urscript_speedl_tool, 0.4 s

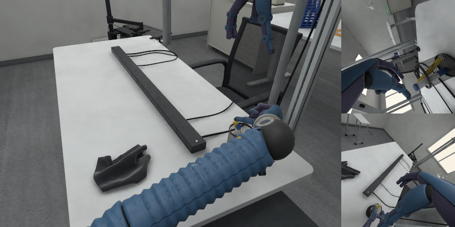R 183 175 544, 0 100 0, -44 0 90, 112, tips 15 -22 140, 24 105 142, 6 105 142, -8 31 71. L 231 424 587, -35 42 84, -90 7 -42, 38, tips 15 -15 144, 24 -67 142, 6 -68 142, -9 -31 70. Camera 589, 0 57 82, 100 0 0

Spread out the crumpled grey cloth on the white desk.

speedl(in_tool([0.056, 0.049, 0.076, 0.00, 0.00, -0.05]), a=5) # right
rq_move(77) # right
set_thumb([0.000, 0.033, 0.003]) # right
set_index([0.000, -0.035, 0.000]) # right
set_middle([0.000, -0.034, 0.000]) # right
set_ring([0.000, 0.000, 0.000]) # right
speedl(in_tool([-0.076, 0.205, 0.051, -0.26, 0.45, -0.31]), a=5) # left
rq_move(171) # left
set_thumb([0.000, 0.000, 0.000]) # left
set_index([0.000, -0.002, 0.000]) # left
set_middle([0.000, -0.003, 0.000]) # left
set_ring([0.000, 0.000, 0.000]) # left
